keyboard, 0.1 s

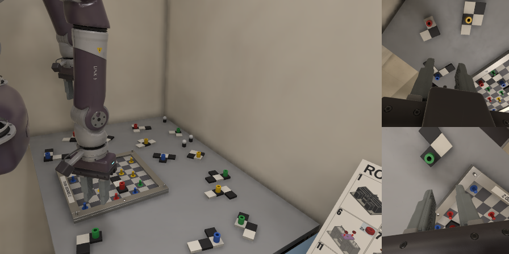R -211 445 564, 0 100 1, -98 -1 19, 34. L -433 330 1017, 0 100 0, 93 0 -36, 36. Base. Camera 533, 3 39 92, 100 -7 0

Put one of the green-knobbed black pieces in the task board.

R> d1 f3 s11 q3
